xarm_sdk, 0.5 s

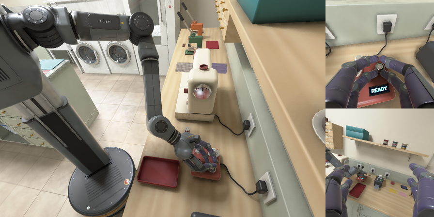R 464 -47 502, 54 84 -7, 83 -51 24, 151, tips 22 -87 176, 22 87 176, -22 87 176, -22 -87 176. L 656 538 84, 66 43 -62, 55 -84 0, 1, tips 22 8 176, 22 -12 176, -22 -13 176, -22 11 176. Camera 809 275 695, -62 34 -71, 55 83 -10
right.set_servo_cartesian([463.6, -47.5, 502.0, 106.4, -75.8, 131.3])
right.set_gripper_position(850)
right.move_thumb(22.1, -87.4, 176.0)
right.move_index(22.1, 87.2, 176.1)
right.move_middle(-22.1, 87.2, 176.1)
right.move_ring(-22.1, -87.2, 176.1)
left.set_servo_cartesian([656.3, 538.0, 84.1, -180.0, -52.0, 33.3])
left.set_gripper_position(7)
left.move_thumb(22.1, 8.4, 176.3)
left.move_index(22.1, -12.1, 175.5)
left.move_middle(-22.1, -13.2, 175.8)
left.move_ring(-22.1, 11.2, 176.1)

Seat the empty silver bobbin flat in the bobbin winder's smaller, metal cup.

right.set_servo_cartesian([463.4, -47.4, 502.0, 106.4, -75.8, 131.3])
left.set_servo_cartesian([660.8, 540.8, 83.6, -180.0, -52.0, 33.4])
left.set_gripper_position(0)
left.move_thumb(22.1, 3.1, 174.7)
left.move_index(22.1, -6.3, 174.2)
left.move_middle(-22.1, -6.7, 174.2)
left.move_ring(-22.1, 3.8, 174.4)
